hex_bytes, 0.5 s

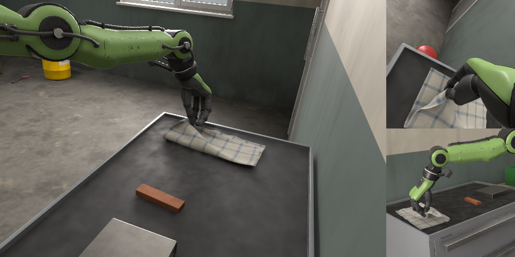R 27 349 728, 3 95 -32, 63 23 75, 0, tips 15 50 121, 23 59 127, 3 53 125, -12 48 122. Camera 391, 4 46 89, 100 -8 0

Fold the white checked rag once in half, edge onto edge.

7BE8587BD7947EE81FFFF800800800800800800800800800800800800
